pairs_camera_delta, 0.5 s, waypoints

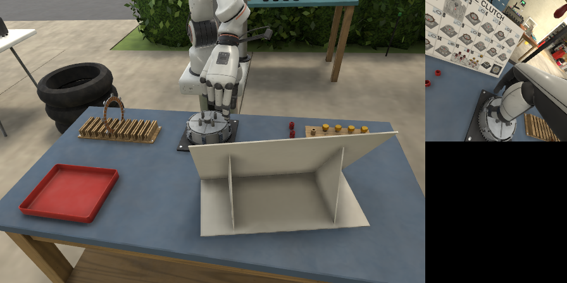R 54 -102 911, 7 77 64, -33 62 -71, 24, tips 22 34 177, 22 97 178, 9 62 105, -14 57 93, -30 55 85. Base. Camera 636, -7 -77 -64

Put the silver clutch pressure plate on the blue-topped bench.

position x=-74 y=-12 z=+36 rotation rx=-0.4 ry=-6.5 rz=-4.9 grip=-6 thumb thumb_x=+0 thumb_y=+3 thumb_z=+0 index index_x=-1 index_y=-3 index_z=+0 middle middle_x=+0 middle_y=+0 middle_z=+1 ring ring_x=+0 ring_y=+0 ring_z=+0 little little_x=+1 little_y=+0 little_z=-1 | base forward=+0 left=+1 turn_left=+0.0
